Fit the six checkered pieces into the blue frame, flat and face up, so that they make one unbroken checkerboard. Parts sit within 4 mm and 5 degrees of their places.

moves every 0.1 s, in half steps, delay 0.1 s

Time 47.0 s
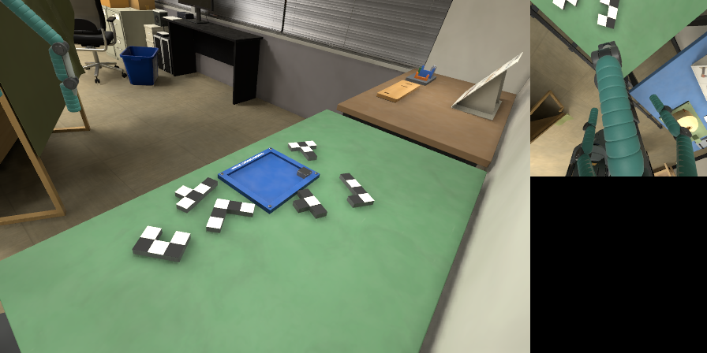C537 R421548333500600499575500434128e365464347

hold
B502500498
B507500493
B514500486
B521500479
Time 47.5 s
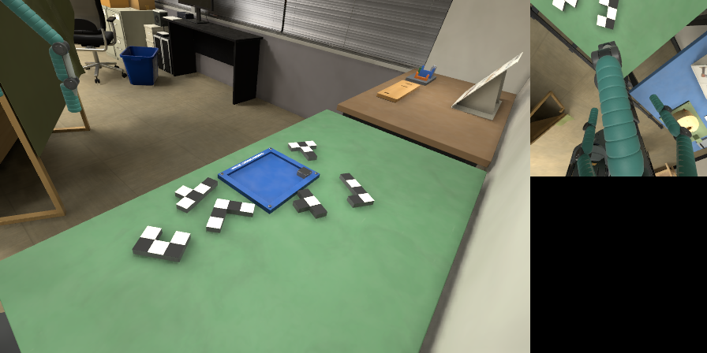C537 R423547332500600500574500433128e367464348

B529500473
B535501467
B542502461
B547504455
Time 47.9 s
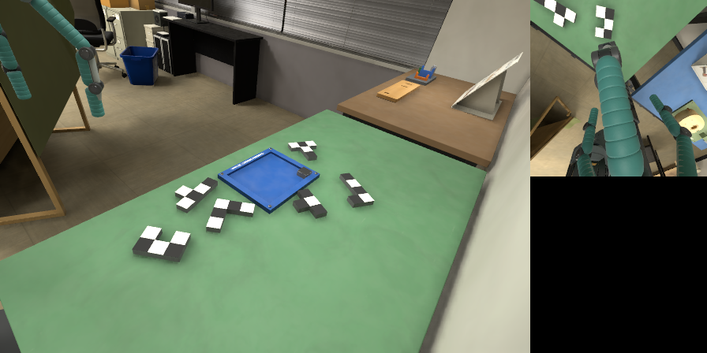C537 R433547332500600500567500426128e379464353

B553506450
B558508446
B562511443
B565515440
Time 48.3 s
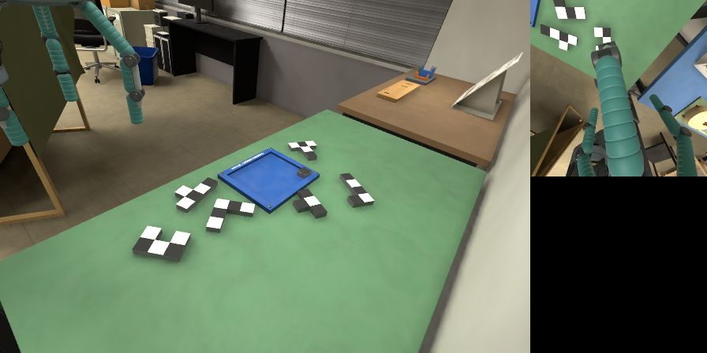C537 R447547332500600500555500416128e397464361

B566519438
B567522436
B567525436
B565528436
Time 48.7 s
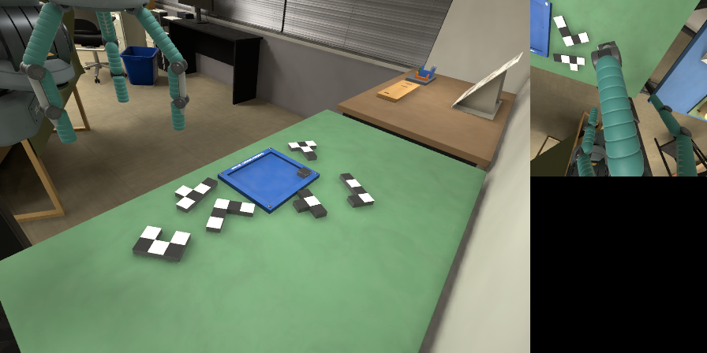C537 R461548334500600500538500407128e417464372

B563531436
B560533438
B555535441
B550535444
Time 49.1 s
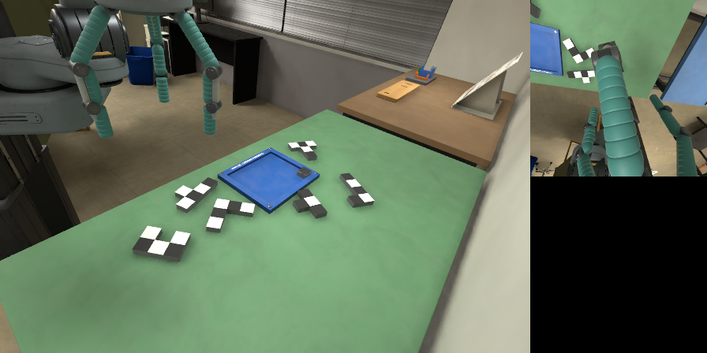C537 R471548337499600500520500402128e434464382

B545533448
B539532452
B533530457
B528527463
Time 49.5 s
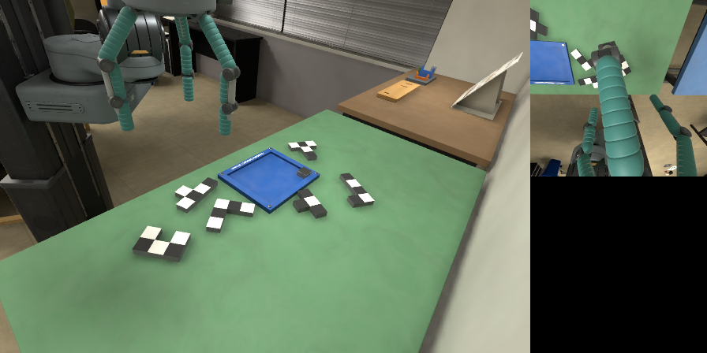C537 R476548340499600500505500400128e446464390

B523523469
B518519475
B512514482
B507508489
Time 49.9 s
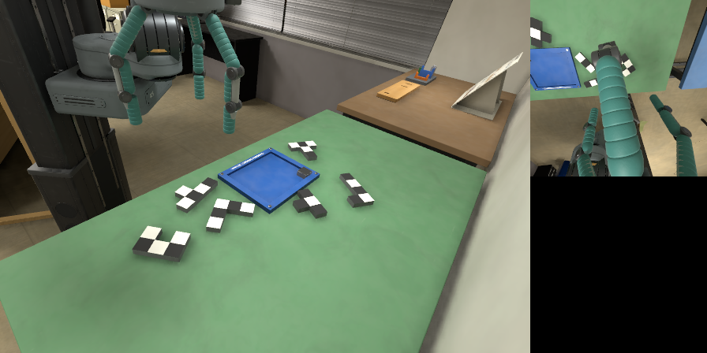C537 R477548342499600500497500400128e452464395

hold
hold
hold
hold
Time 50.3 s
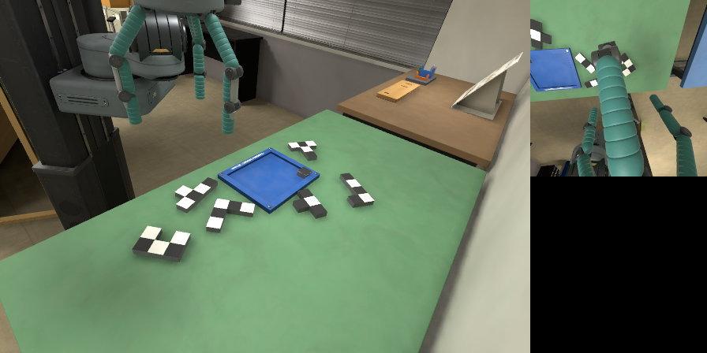C537 R477548342499600500497500400128e452464395

hold
hold
hold
R501506503500506500460
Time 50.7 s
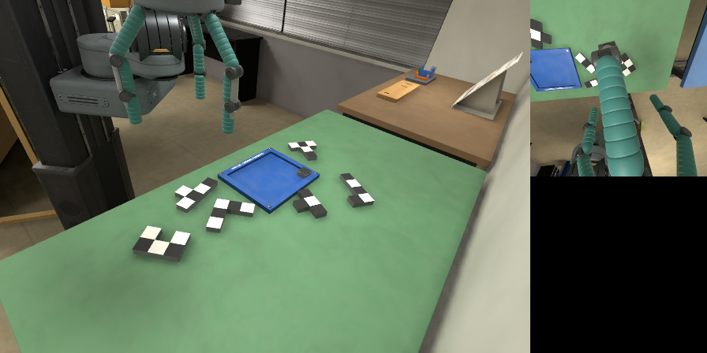C537 R477548342499600500497500400128e452464395

R502514508500514500460
R504536517500534500460
R506560525500554500460
R510580534500568500460
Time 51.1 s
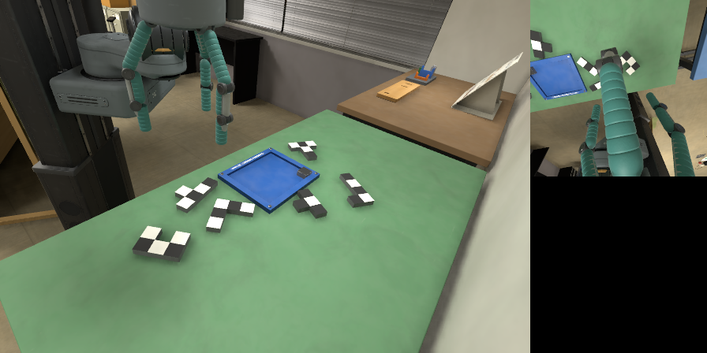C537 R478555345500600500472500404106e454464396

R511592540500578500460
R510600541500584500464
R510602541500584500500
R510600541498584499500
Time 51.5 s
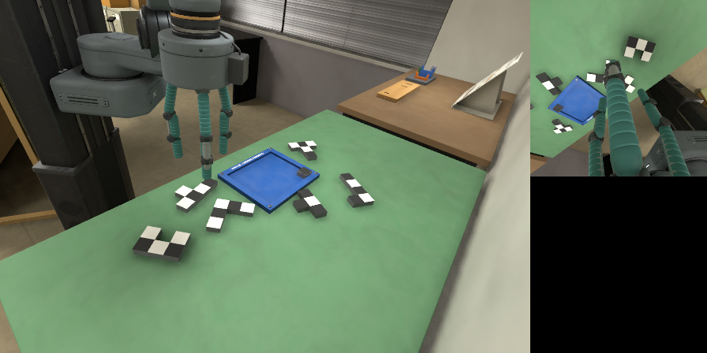C537 R480577354500600501422500437070e460466395

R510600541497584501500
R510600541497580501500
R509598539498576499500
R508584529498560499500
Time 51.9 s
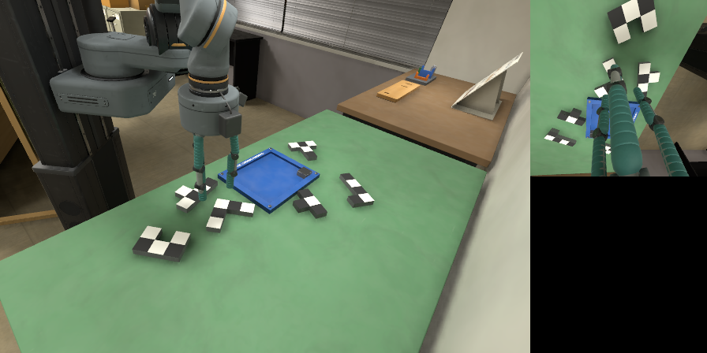C537 R482599363500600500400500492061e468473389

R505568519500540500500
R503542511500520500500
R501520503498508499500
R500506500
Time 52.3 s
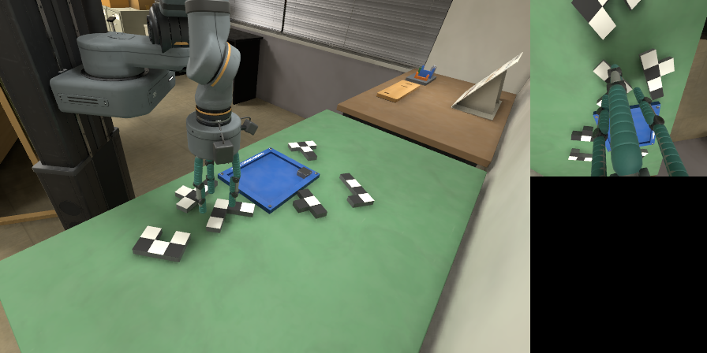C537 R482609366500600500401500512061e472480385

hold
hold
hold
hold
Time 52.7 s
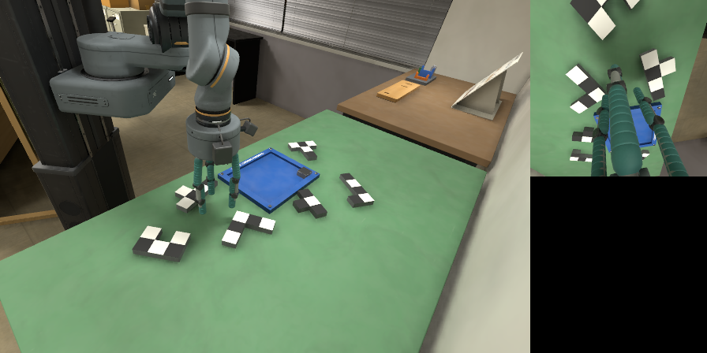C537 R482609366500600500401500512061e472480385

R504500498
R511500490500504500500
R525500478500510500500
R539500467500514500500
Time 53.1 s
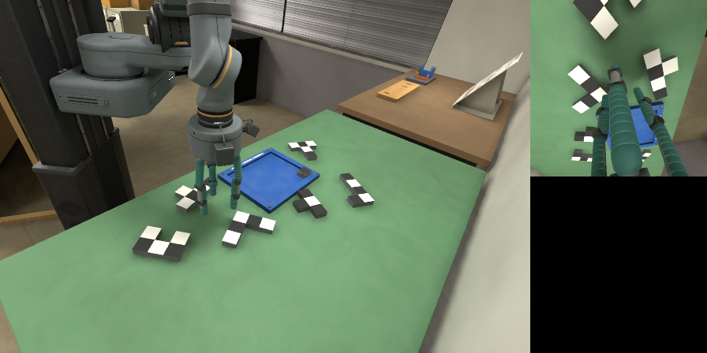C537 R485609363500600500401500515061e474480384

R545502462500514500500
R541502464500514500500
R529500476500512500500
R516498486
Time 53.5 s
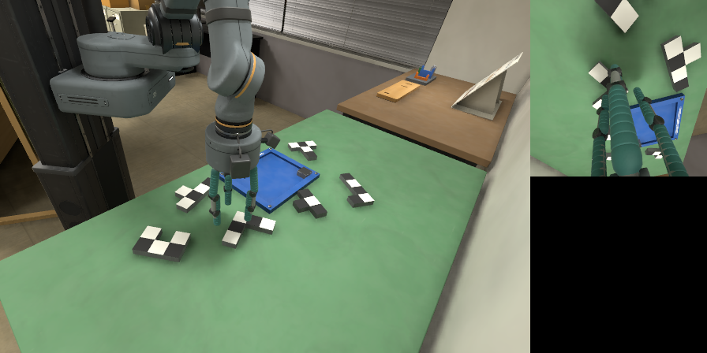C537 R493609356499600500403499526061e478484381

R506500494
hold
hold
hold
R499508502
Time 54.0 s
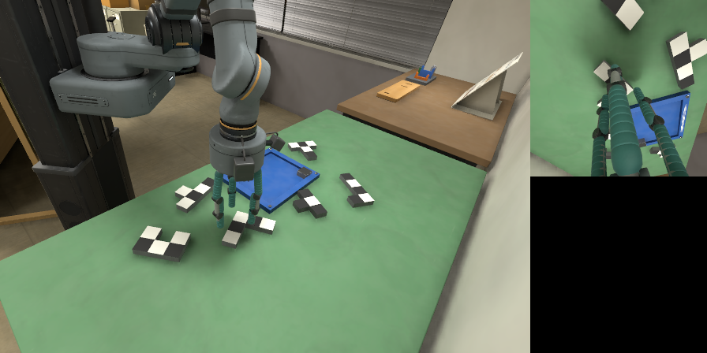C537 R494609356500600500403500526061e478484381

R499520502
R500526500
R500526500
R500520500
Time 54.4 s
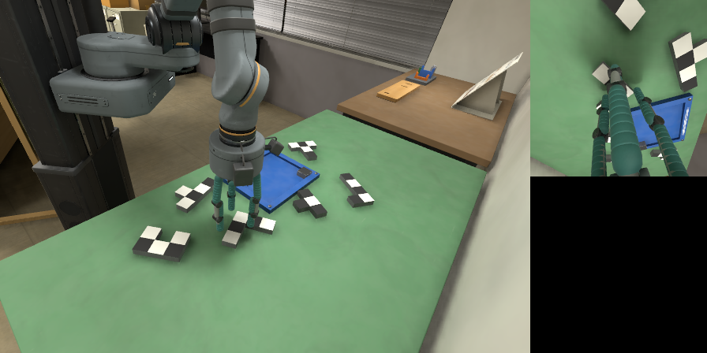C537 R494613356500600500403500526061e480487379

R500512500500500500480
R500506500
R500504500
hold
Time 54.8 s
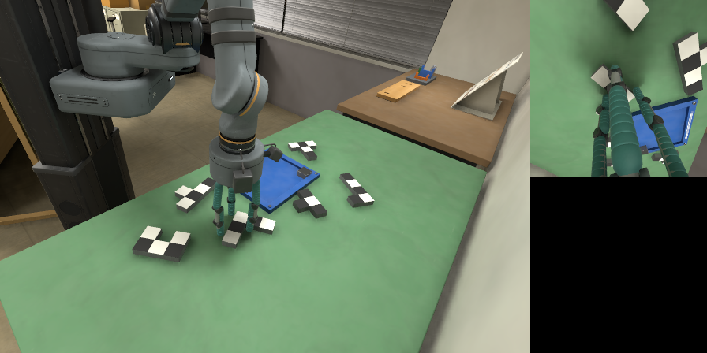C537 R494616356500600500403500526052e480489378

hold
hold
hold
R500502500500500500494
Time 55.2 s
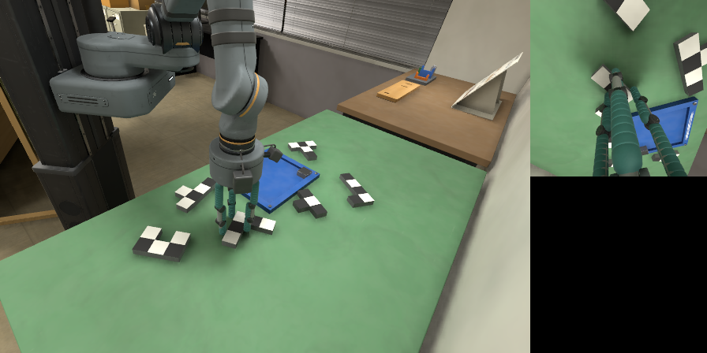C537 R494616356500600500403500526046e480489378

hold
hold
R500492500
R501480503500498500500
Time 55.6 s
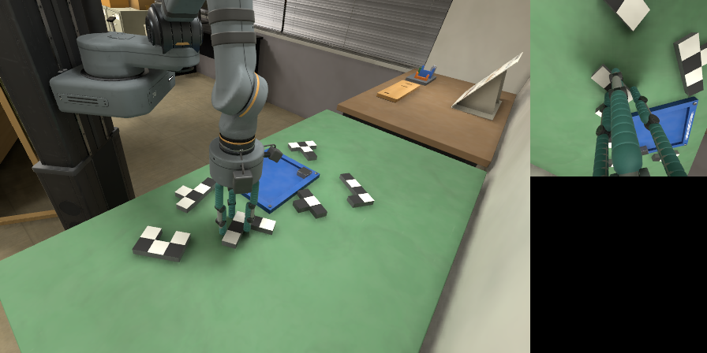C537 R494616356500600500403500526046e480489378

R501462514500488500500
R501448533500476500500
R504456563500452500500
R505474592500430500500
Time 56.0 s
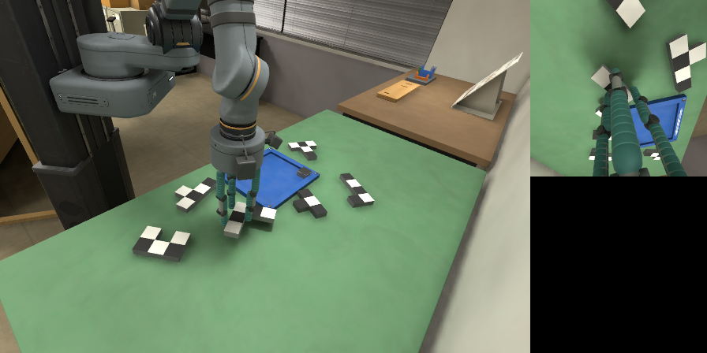C537 R494607361500600500401500513046e478480387

R503490610500416500500
R504498615502412501500
R503506610502416501500e512494573
R504510596502426501500e508502571
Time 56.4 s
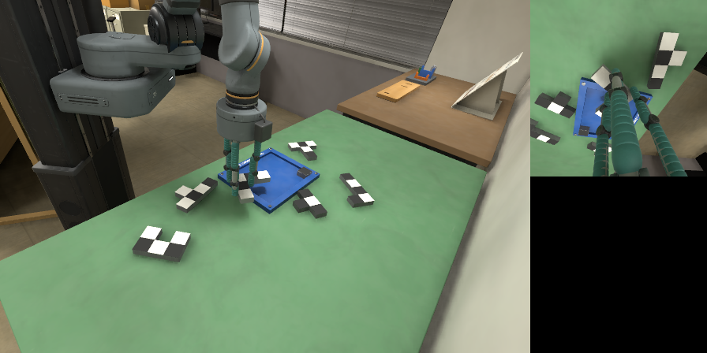C537 R495605384500600499412500452046e480476403

R500512568502450501500e506506548
R500514538502472501500e505510526
R502512513502488501500e504512512
R501506503
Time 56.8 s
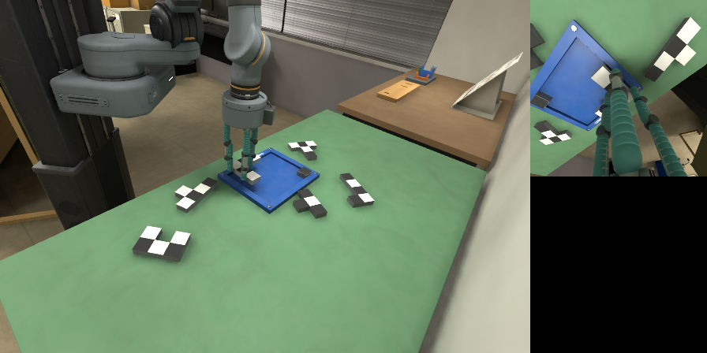C537 R495608397500600500433500426046e481478410

hold
hold
hold
hold
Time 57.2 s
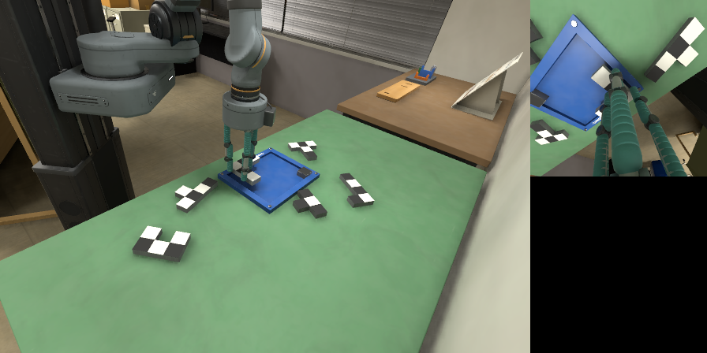C537 R495609397500600500433500425046e481479410

R500502500500498500500
R498506499
R498508499
R500510500
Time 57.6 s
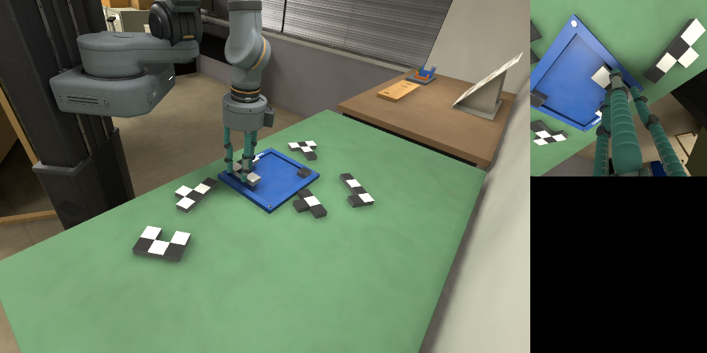C537 R495610397500600500434500425046e481479410

R500510500
R500508500
R500508500
R500510500
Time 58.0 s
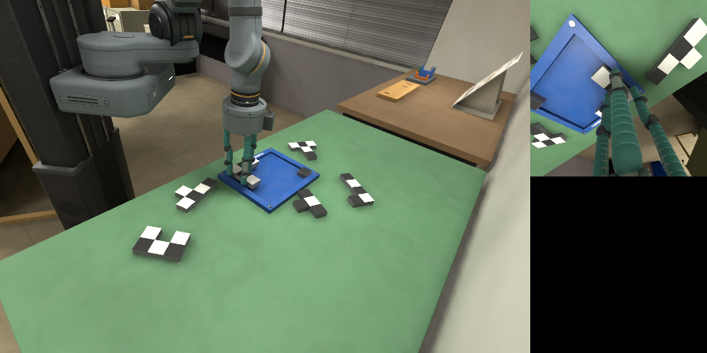C537 R495612397500600500434500425046e482481408

R498510499
R498508499
R497508501
R497508501499500502515
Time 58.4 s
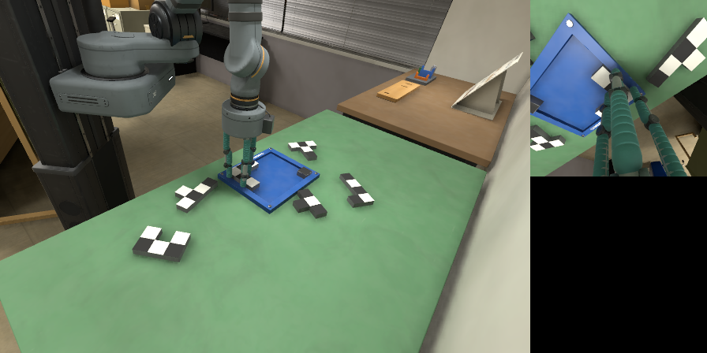C537 R494614397500600500434500425046e483482407

R500504500499500502508
hold
hold
hold
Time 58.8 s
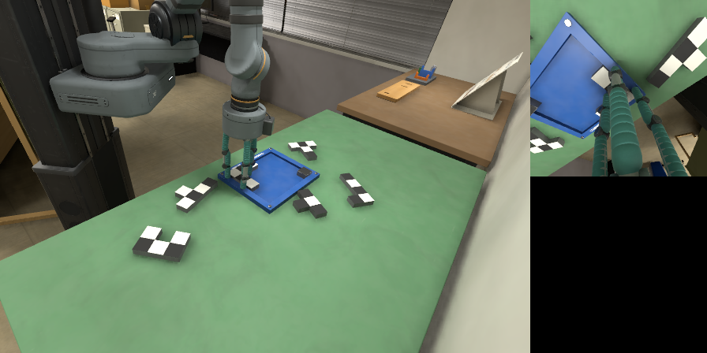C537 R494614397499600500434499425054e484483407

hold
R500492500
R500480500
R506462501501502498500
R522452502501504498507
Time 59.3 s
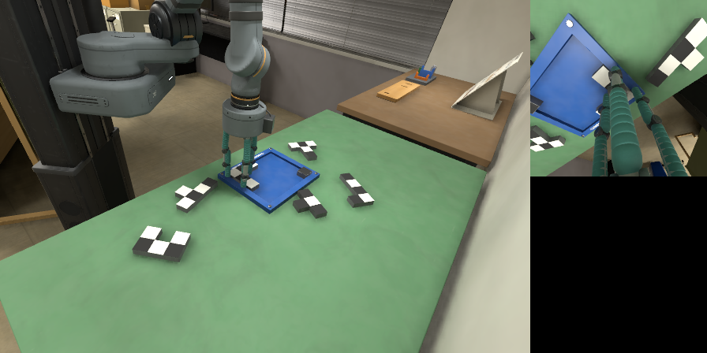C537 R494611397499600500434499425054e482479410

R556458504500510500500
R590474506500518500500
R620490508500522500500
R636498508500526500500
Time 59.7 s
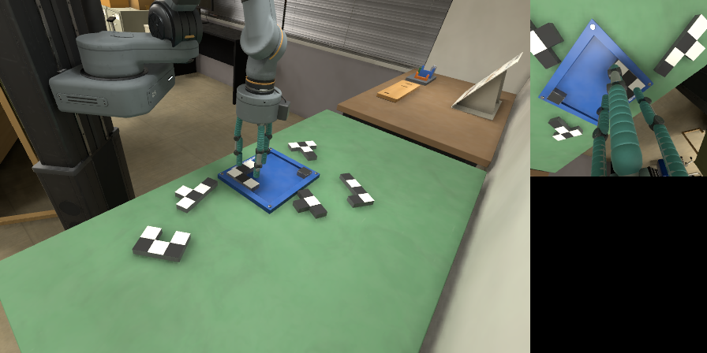C537 R509604398499600500427499432061e487479416

R640500509501528498500
R642500510501528498500
R642500510500526496500
R641502507500526496500
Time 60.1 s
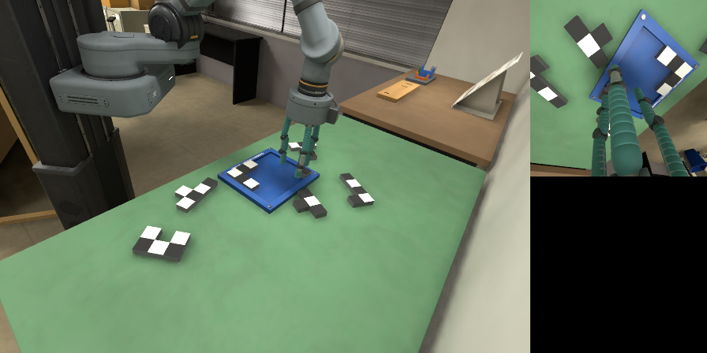C537 R539603400498600500414498448061e502490417

R632508506500526496500
R623514505500524496500
R600520505500518496500
R575524504500514496500
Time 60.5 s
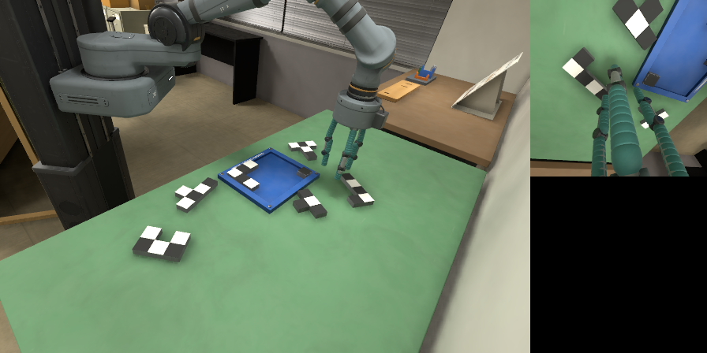C537 R566605402499600500406499465061e516508416

R544520501500508496500
R519512500
hold
R501502498
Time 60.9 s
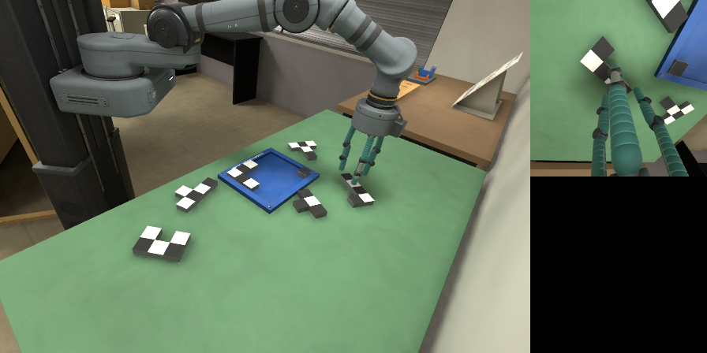C537 R573609403500600500405500470061e519515415

hold
hold
R501510498
R501520498
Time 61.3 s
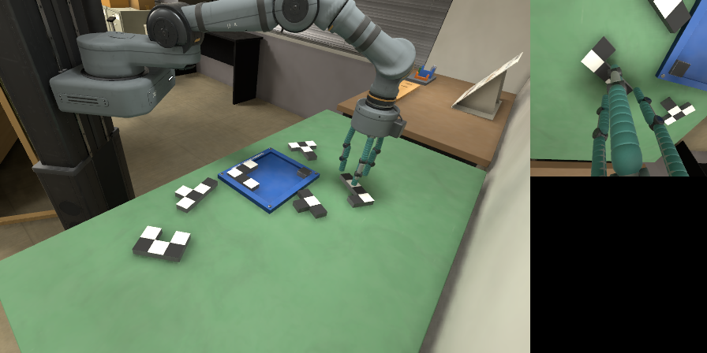C537 R574609403500600500405500470061e519515415

R503528499
R504528498
R501522498
R500514500500500500480
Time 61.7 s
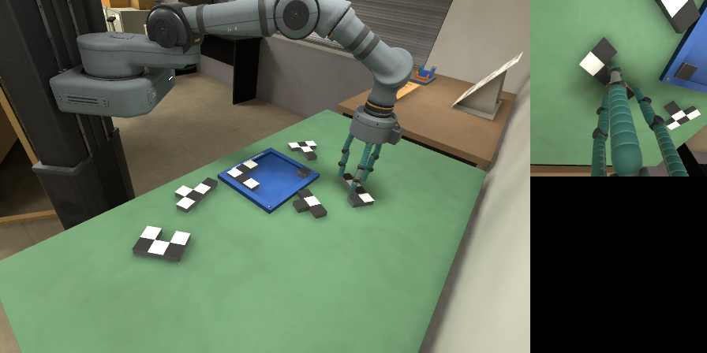C537 R574615403500600500405500470061e520519414

R500508500
R500506500
hold
hold
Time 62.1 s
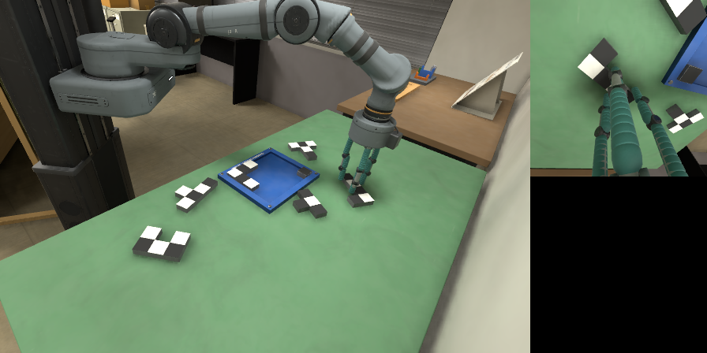C537 R574617403500600500405500470047e520520414

hold
hold
R500500500500500500494
hold
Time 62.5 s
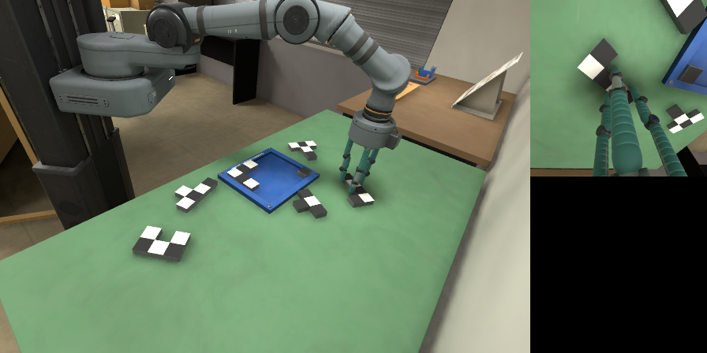C537 R574617403500600500405500470046e520520414

hold
R500492500
R498480499500502500500
R487462499500508500500
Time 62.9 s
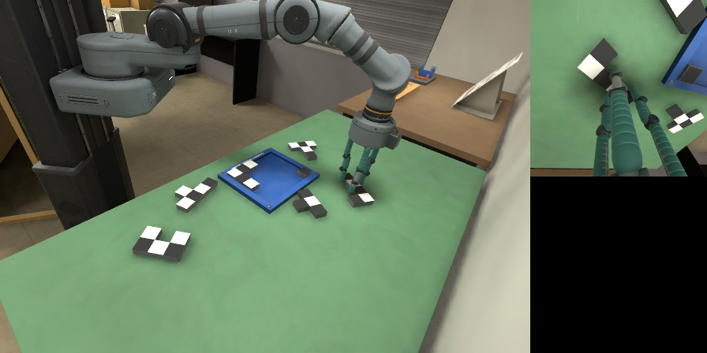C537 R574615403500600500405500470045e520518414

R470450496500516500500
R441456492500534500500
R413474489499550502500e450430516
R394488489501560503500
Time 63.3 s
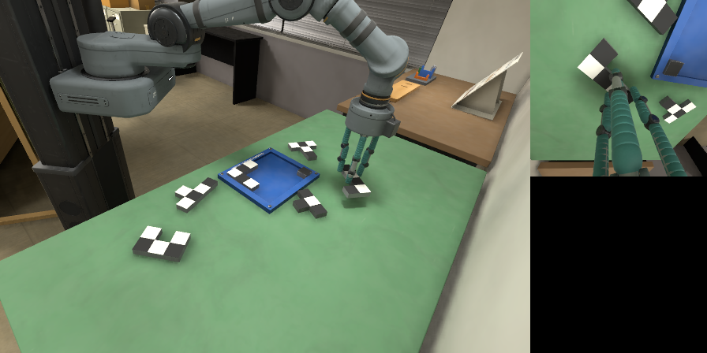C537 R565607401501600500401501488045e512503416

R388496488500564504500
R386500487500566504500
R387504485500566504500
R395506487501560503500
